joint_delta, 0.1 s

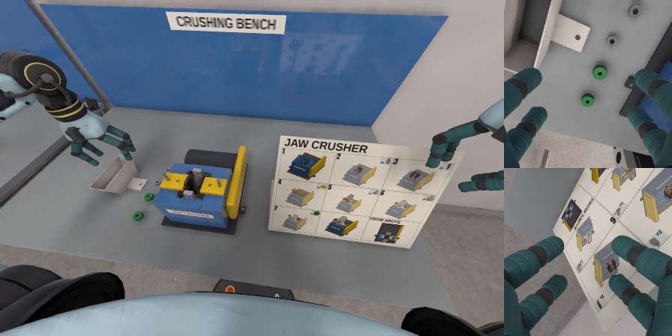R joints 144 81 -108 121 116 -115 15, 331 -332 314, 0 -1 -100, 87 49 0, 36, tips 19 -26 131, 19 26 131, -19 26 131, -19 -26 131. L joints -44 96 52 104 -83 97 -54, 414 434 185, 0 -1 -100, 29 -96 1, 72, tips 18 44 131, 19 -44 131, -19 -44 131, -19 43 131. Torso joints 634. Camera 127 7 546, 60 5 -80, 9 -100 0

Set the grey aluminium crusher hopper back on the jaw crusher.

R500500500500500500500501t500500501i500500500m500500500r500501500 L489497480429478476319500i500500500m500500500r500500500
